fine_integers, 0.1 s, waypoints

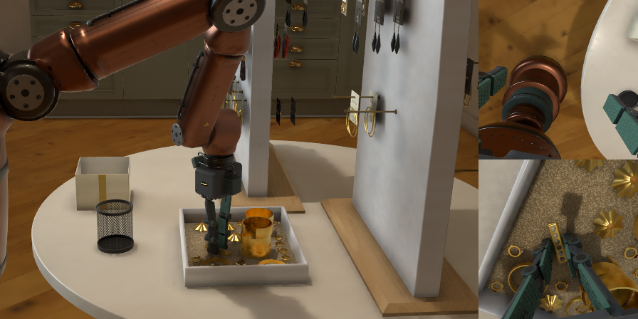R 275 -596 29, 0 0 -100, 71 -70 0, 19. L 427 -70 270, 0 0 -100, 0 -100 0, 138. Camera -1222 -460 749, 94 -11 -33, -11 -99 3
27495,-59605,2889,-28998,-12067,74,1898,42677,-6999,27038,-31413,-22,2,13800

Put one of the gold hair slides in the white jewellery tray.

27534,-59590,2886,-29035,-12024,8,2346,42644,-6961,27058,-31414,-20,1,13800
